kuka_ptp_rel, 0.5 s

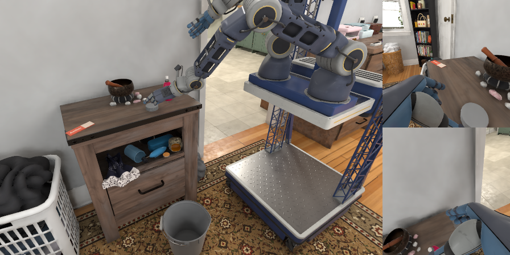R joints 42 -10 20 140 109 -30 12, 531 -360 1053, 80 -29 -52, -53 -75 -40, 81, tips 13 -10 103, 18 89 104, 3 90 105, -11 90 102. L joints -18 60 23 92 5 -26 34, 750 -292 793, 5 -74 -67, -100 -7 0, 61, tips 13 11 103, 13 -89 104, 5 -37 62, -8 -34 55. Torso joints 455. Camera 1071 552 1205, -43 -73 -53, -86 51 0

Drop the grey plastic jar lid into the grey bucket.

L: PTP_REL {A1 -6.68, A2 7.70, A3 -2.71, A4 -9.95, A5 4.37, A6 0.48, A7 -1.45}
L: GRIP(60.9)
